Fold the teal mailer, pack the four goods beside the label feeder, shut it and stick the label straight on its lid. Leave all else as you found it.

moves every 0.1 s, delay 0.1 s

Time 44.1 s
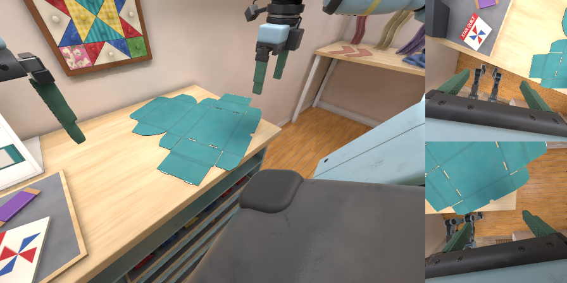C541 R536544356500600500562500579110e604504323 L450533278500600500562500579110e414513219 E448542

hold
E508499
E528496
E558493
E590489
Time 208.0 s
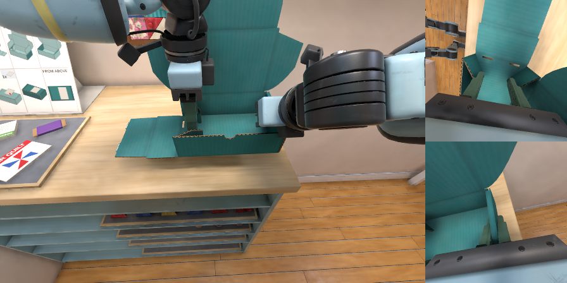C545 R534562331497571571600499505009e613517283 L490557322500600499494501600052e425503283 E497546

B503536500
B504538499
B504539499
B503539500
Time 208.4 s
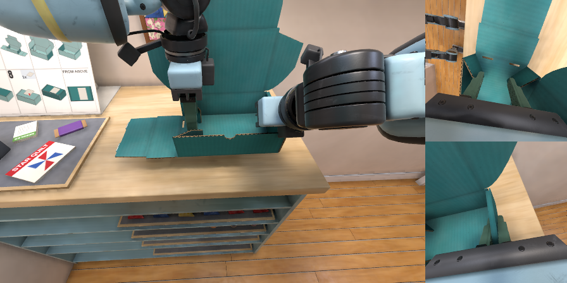C545 R534562331497571571600499505009e614517283 L490557322500600499494501600052e425503283 E497546

B503538500
B503538500
B503537500
B503536500
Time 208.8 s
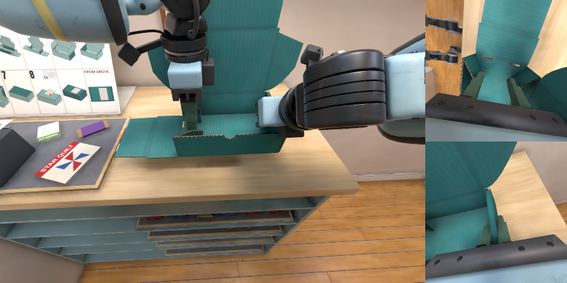C545 R534562331497571571600499505009e614517283 L490557322500600499494501600052e425503283 E497546

B503534499
B503531499
B503529500
B503526500
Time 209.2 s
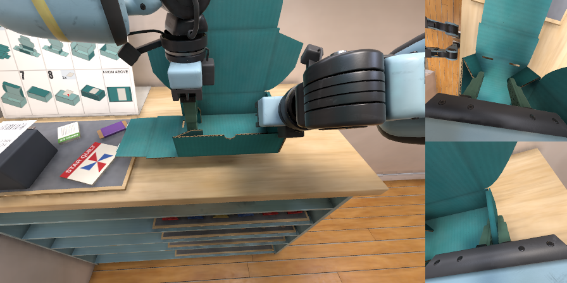C545 R534562331497571571600499505009e613517282 L490557322500600499494501600052e425503283 E497546

B502523500
B501520500
B501516500
B501512500
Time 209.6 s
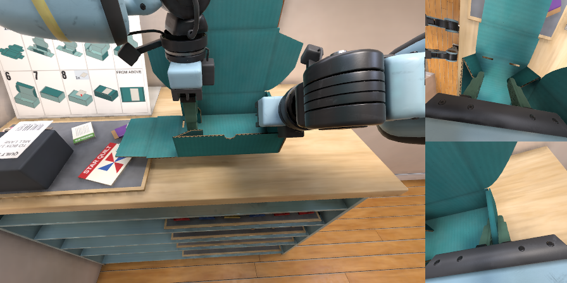C545 R534562331497571571600499505009e613517283 L490557322500600499494501600052e424503283 E497546

B501509500
hold
hold
hold
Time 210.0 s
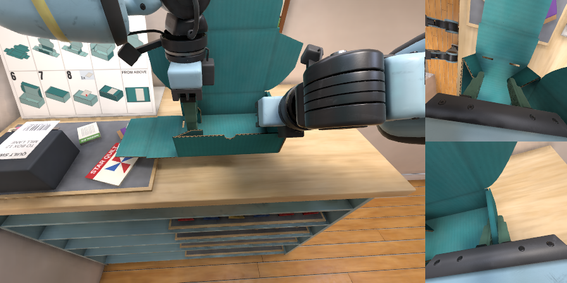C545 R534562331497571571600499505009e612517282 L490557322500600499494501600052e424503283 E497546

hold
hold
hold
hold
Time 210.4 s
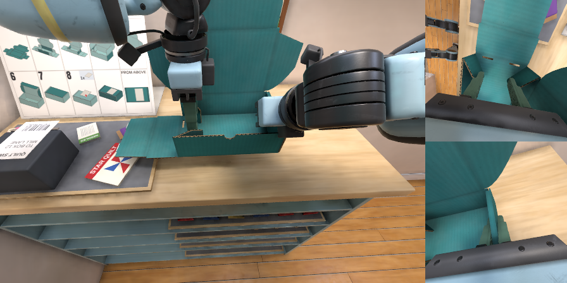C545 R534562331497571571600499505009e612517283 L490557322500600499494501600052e424503283 E497546

hold
hold
hold
hold
L500500500
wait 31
L489500499500500500490
L477500499500501500490
L471499499500501500490
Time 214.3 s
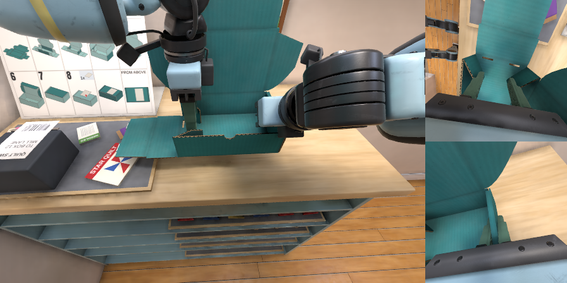C545 R534562331497571571600499505009e612517283 L488557322500600499494501600047e422503283 E497546

L473500498501502500473
L478500499501507500500
L482501499500513500500
L484501500499516500500
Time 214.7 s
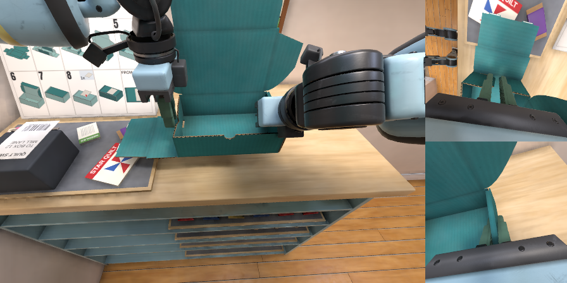C545 R534562331497571571600499505009e612517283 L477557321500600501499499600015e412504280 E497546

L485501500500516500500
L485501500500516500500e488502496
L485501499500516500500
L485501500500516500500
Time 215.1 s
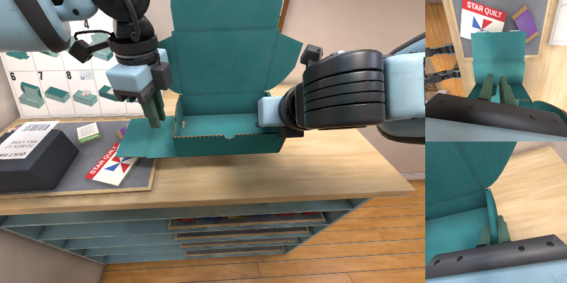C545 R534563331497571571600499505009e612517283 L470558321500600500523500597015e406506279 E497546

L485501500500516501500
L485501500500516501500
L485501500500516499485
L484503500501516497500
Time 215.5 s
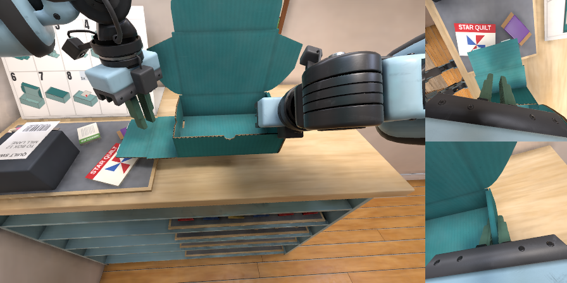C545 R534563331497571571600499505009e612517283 L464558321500600500546500589015e401508277 E497546

L484505501502516494500
L485505501503516492500
L486504501503516492500
L485504500503516492500
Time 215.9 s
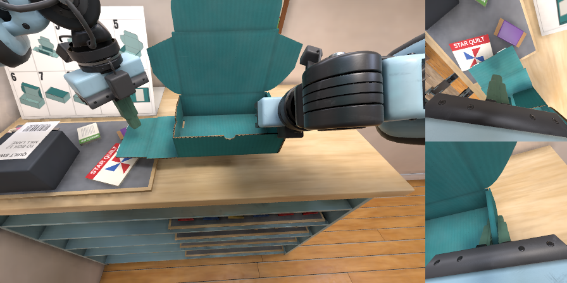C545 R534563331497571571600499505009e612517283 L457560321508600502566493575000e392513274 E497546

L485505500503516492500e480511487
L485504499503516492500
L485504498503516492500
L485504498503516492500
